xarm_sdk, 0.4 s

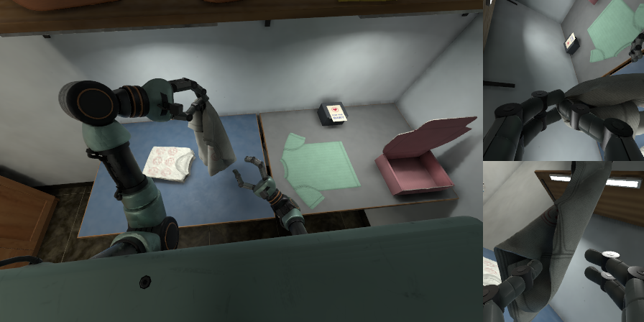R 444 -46 1006, 66 66 37, 36 -70 61, 50, tips 0 -34 145, 12 33 146, -12 33 146. L 503 57 1282, 50 -70 -51, -51 24 -83, 0, tips 0 3 142, 12 -7 145, -12 -7 145. Base. Camera 119 -7 1630, 49 -5 -87, -11 -99 0
right.set_servo_cartesian([443.9, -46.5, 1006.0, 58.9, -44.3, 157.9])
right.set_gripper_position(335)
right.move_thumb(0.0, -34.0, 145.4)
right.move_index(11.5, 32.8, 146.4)
right.move_middle(-11.5, 32.8, 146.4)
left.set_servo_cartesian([503.2, 56.9, 1281.6, -121.7, -13.6, -135.8])
left.set_gripper_position(0)
left.move_thumb(0.0, 3.3, 141.9)
left.move_index(11.5, -7.0, 144.8)
left.move_middle(-11.5, -7.4, 144.6)
base.move(0.0, 0.0, 0.0)

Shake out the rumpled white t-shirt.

right.set_servo_cartesian([453.3, -38.2, 1009.1, 59.1, -48.5, 159.5])
right.set_gripper_position(337)
right.move_index(11.5, 33.1, 146.5)
right.move_middle(-11.5, 33.1, 146.5)
left.set_servo_cartesian([503.1, 57.0, 1281.8, -121.6, -13.6, -135.8])
left.move_thumb(0.0, -12.7, 132.5)
left.move_index(11.5, 7.8, 137.6)
left.move_middle(-11.5, 8.5, 136.7)
base.move(-0.1, 0.0, 0.0)
